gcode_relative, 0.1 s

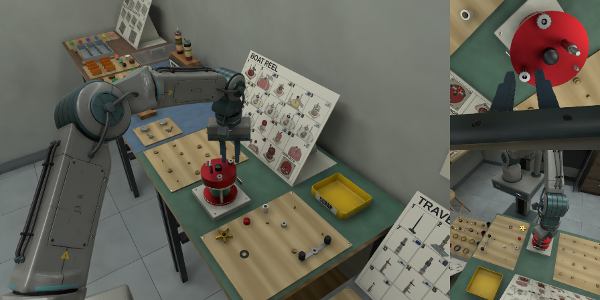R 495 455 130, -1 0 -100, -92 39 1, 25. Camera 266 -257 731, 23 76 -61, 94 -33 -5

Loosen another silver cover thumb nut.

G91 G1 X-0.3 Y0.0 Z-1.5
